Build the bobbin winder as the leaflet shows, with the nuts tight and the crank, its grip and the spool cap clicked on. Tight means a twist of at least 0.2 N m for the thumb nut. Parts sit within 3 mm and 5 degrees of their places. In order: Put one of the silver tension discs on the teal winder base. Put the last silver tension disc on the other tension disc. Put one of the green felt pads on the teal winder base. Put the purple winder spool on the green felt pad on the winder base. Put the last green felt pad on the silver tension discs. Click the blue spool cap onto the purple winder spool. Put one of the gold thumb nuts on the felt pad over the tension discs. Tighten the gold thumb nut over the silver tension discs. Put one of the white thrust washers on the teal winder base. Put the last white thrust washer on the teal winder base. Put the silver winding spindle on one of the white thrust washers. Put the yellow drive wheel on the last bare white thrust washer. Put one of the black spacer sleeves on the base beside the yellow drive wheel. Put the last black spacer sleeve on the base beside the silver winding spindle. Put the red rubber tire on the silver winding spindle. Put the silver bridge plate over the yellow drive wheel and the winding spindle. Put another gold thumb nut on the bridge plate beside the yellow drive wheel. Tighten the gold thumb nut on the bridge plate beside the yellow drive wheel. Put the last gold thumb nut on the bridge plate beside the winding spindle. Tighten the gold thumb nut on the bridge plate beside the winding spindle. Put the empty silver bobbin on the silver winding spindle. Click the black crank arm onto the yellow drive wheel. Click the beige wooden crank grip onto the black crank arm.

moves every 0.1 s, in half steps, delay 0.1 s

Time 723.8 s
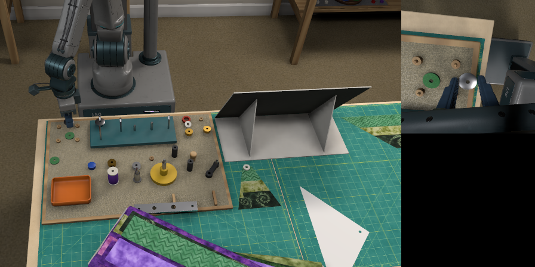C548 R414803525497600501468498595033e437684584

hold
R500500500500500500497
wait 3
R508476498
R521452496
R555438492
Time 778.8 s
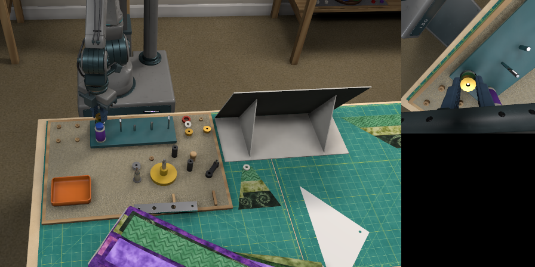C548 R438792520503600501573498432025e437684593

R497500501500616500500
R497500501500618500500
R499500502500618500500
R500500500500618500500
R500500500500616500500
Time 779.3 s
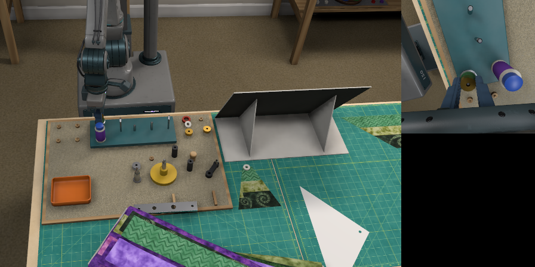C548 R438792521503600497477498403025e438684593

R500500500500616500500
R500500500500616500500
R500500500500616500500
R502500501500616500500
R503500499500616500500
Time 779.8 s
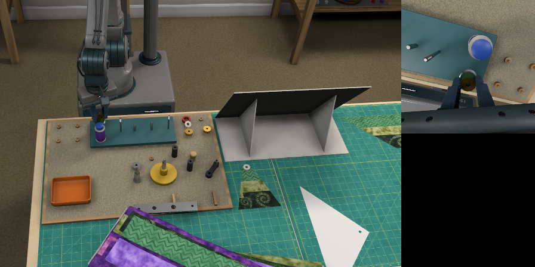C548 R439792521499600497404498473025e439684593

R503500499500616500500
R501500498500616500500
R500500500500616500500
R500500500500616500500
R500500500500616500500
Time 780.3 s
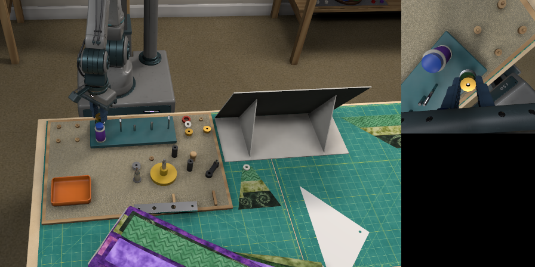C548 R440792520496600499429498571025e440684593

R500498500500616500500
R501498498500614500500
R501498498500616500500
R501498498500616500500
R501498498500616500500
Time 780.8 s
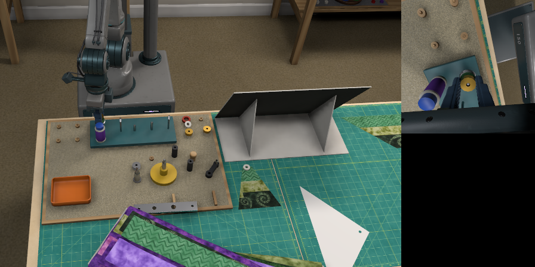C548 R440792519498600503527498596025e441684593

R501498498500616500500
R501498498500616500500
R501498498500608500500
R501498498500568500500
R501498498500526500500
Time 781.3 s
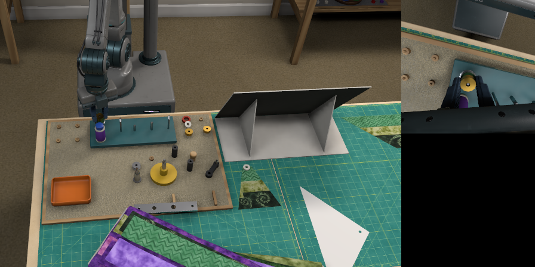C548 R439792519501600504593498537025e442684592

hold
hold
R501498498500498500515
R501498498500498500508
hold
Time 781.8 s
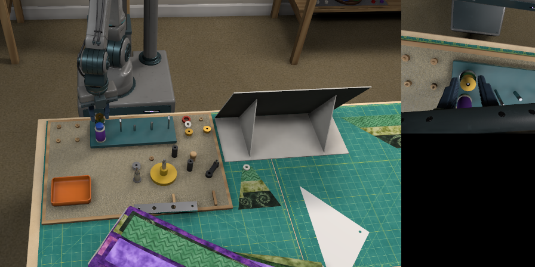C548 R439792518501600504594498535040e442684592

hold
R500500500500492500500
R500500500500454500500
R500500500500410500500
R500500500500388500500
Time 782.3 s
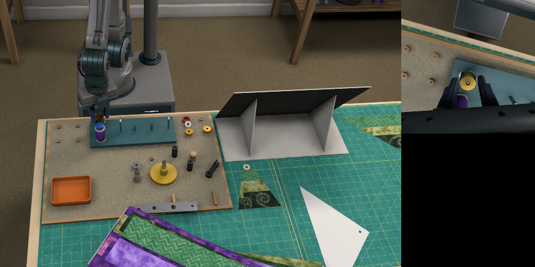C548 R439791518499600504577498564033e442684592

R499502502500386500500
R497502501500386500500
R499500502500384500500
R500500500500384500500
R502500501500384500500
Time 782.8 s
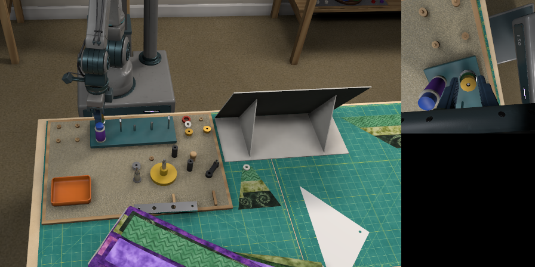C548 R440792519496600501483498598033e441684593

R500500500501384498500
R500500500501384498500
R500500500500384500500
R499500502500384500500
R500500500500384500500
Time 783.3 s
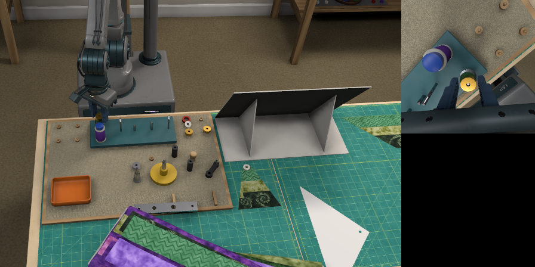C548 R440792521497600498410498543033e440684593

R500500500500386500500
R500500500500386500500
R500500500500384500500
R498498499500384500500
R500498500500384500500
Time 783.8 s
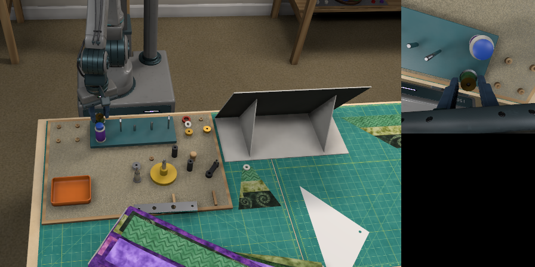C548 R439792521501600497418499443033e439684593

R500500500500384500500
R500500500500384500500
R500500500500384500500
R500498500500384500500
R500500500500384500500
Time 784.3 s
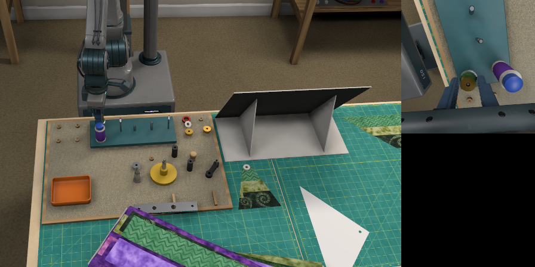C548 R438792521503600499510499401033e438684593

R498500499498386499500
R499500502498386499500
R499500502500392500500
R500500500500430500500
R500500500500474500500
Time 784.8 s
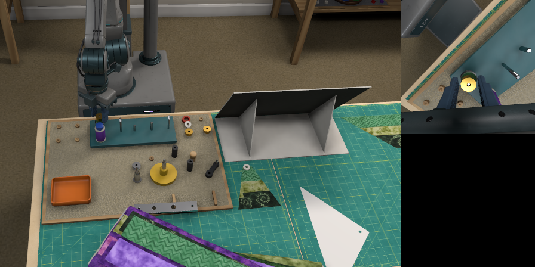C548 R438792519503600502590498457033e437684593

hold
hold
R500500500500500500482
hold
hold
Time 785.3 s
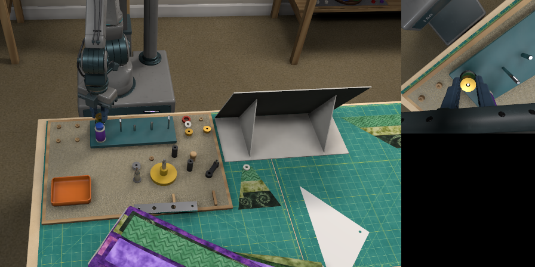C548 R438792519503600502591498459025e437684593

hold
R498500499500508500500
R500500500500548500500
R500502500500590500500
R500502500500610500500
R499502502500614500500
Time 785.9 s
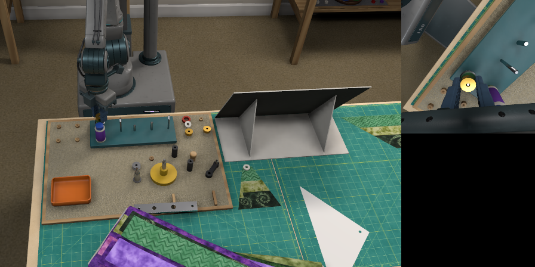C548 R438792520504600501565498424025e437684593

R499502502500616500500
R499502502500616500500
R499502502500616500500
R499502502500616500500
R501502503500616500500
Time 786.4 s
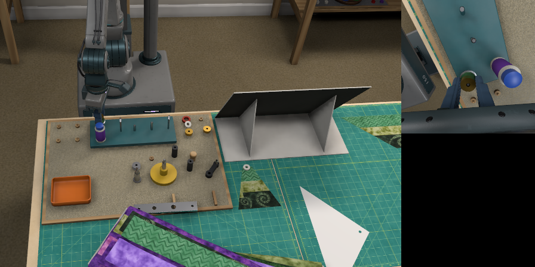C548 R438792521502600497467498406025e438684593

R501502503500616500500
R501502503500616500500
R501502503501616498500
R501502503501616498500
R501502503500616500500
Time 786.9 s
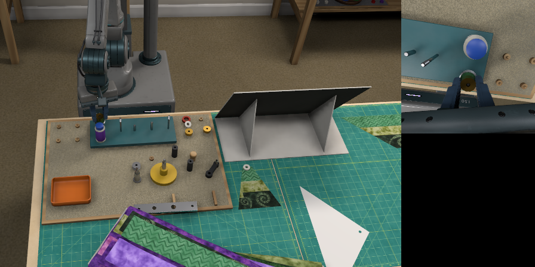C548 R439792521499600496404498473025e439684593

R502502501500616500500
R500502500500616500500
R501502498501616498500
R501502498501616498500
R501500498500616500500
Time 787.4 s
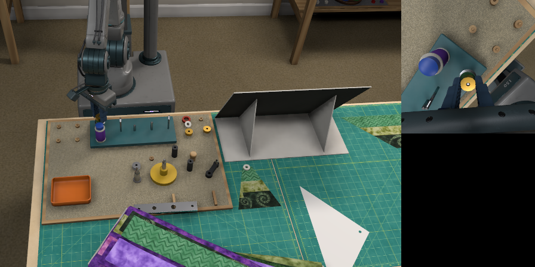C548 R440792520496600499429498571023e440684593

R501500498500616500500
R501500498500616500500
R501500498500614500500
R501500498500616500500
R500500500500616500500
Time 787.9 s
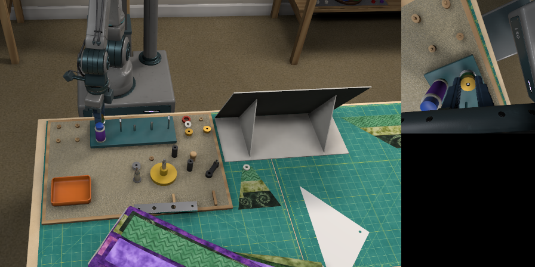C548 R440792519498600503536498593023e441684592

R498500499500616500500
R498500499500608500500
R499500497500568500500
R501500498500526500500
hold
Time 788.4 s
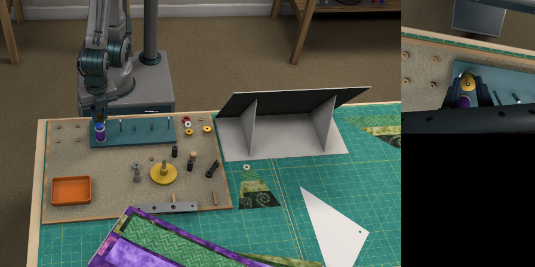C548 R439792519501600504593498536023e442684592

hold
R501500498500498500515
R501500498500498500509
hold
R499500502500500500500
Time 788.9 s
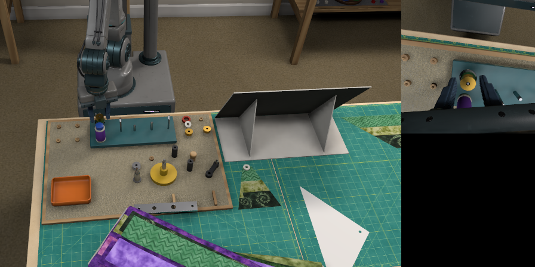C548 R439792518501600504594498535032e442684592

R499500502500492500500
R499500502500454500500
R500500500500410500500
R500500500500388500500
R500500500500384500500
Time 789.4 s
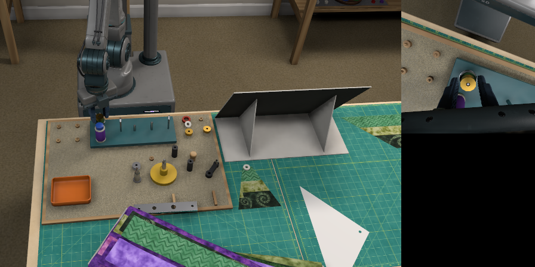C548 R439792519500600504577498564032e442684592

R499500502500384500500
R500500500500384500500
R500500500500386500500
R500502500500386500500
R500502500500384500500
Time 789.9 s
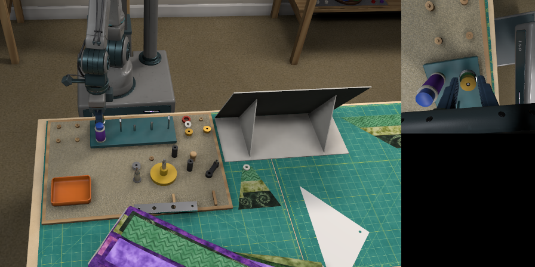C548 R440792519496600501473498596032e441684593

R500502500500384500500
R500500500500384500500
R500498500500384500500
R500498500500384500500
R500498500500384500500
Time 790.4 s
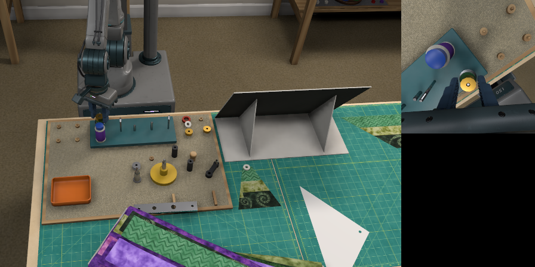C548 R440792521498600497403498523032e440684593

R499500502500384500500
R500500500500384500500
R500500500500386500500
R500500500500386500500
R500500500500384500500
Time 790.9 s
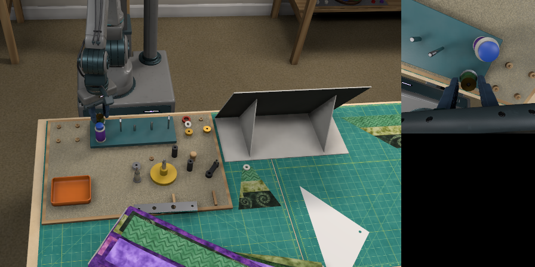C548 R439792521501600497432498427032e438684593

R500502500500384500500
R498500499499384502500
R498500499499384502500
R500500500500384500500
R500500500500384500500
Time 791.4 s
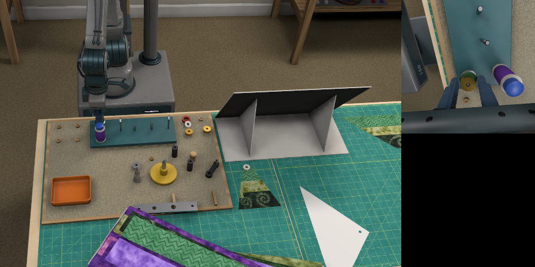C548 R438792520503600499520498402032e438684593

R500500500500386500500
R500500500500392500500
R500500500500432500500
R500498500500474500500
hold
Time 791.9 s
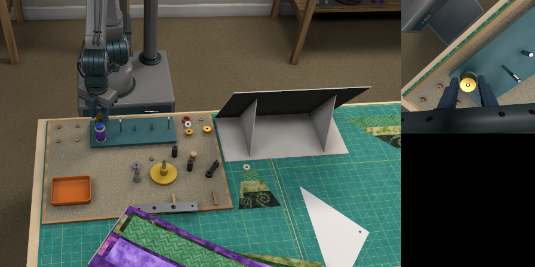C548 R438792519503600502591498458032e437684593

R500500500
R500500500500500500483
hold
R500500500
hold
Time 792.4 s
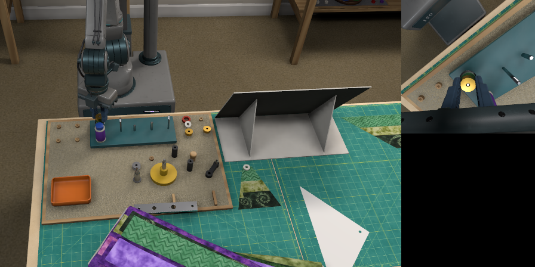C548 R438792519503600502591498459023e437684593

R500500500500508500500
R498500499500548500500
R498500499500590500500
R498500499500612500500
R497500501500616500500
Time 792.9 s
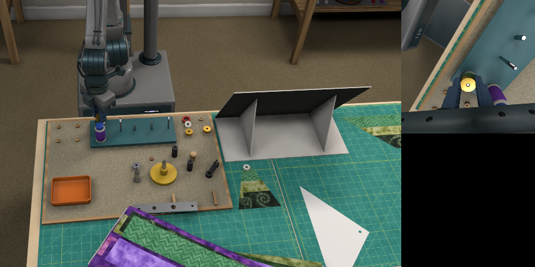C548 R438792520503600500557498418023e437684593

R497500501500616500500
R499500502500616500500
R499500502500616500500
R499500502500616500500
R499500502500616500500
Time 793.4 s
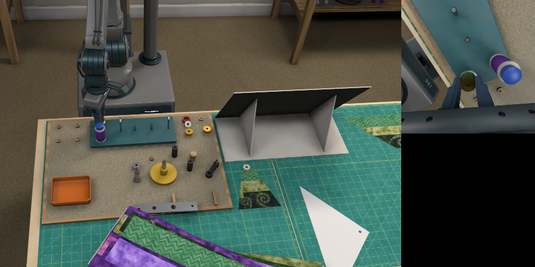C548 R438792521502600497457498410023e438684593

R499500502500616500500
R499500502500616500500
R499500502500616500500
R500500500500616500500
R500500500500616500500
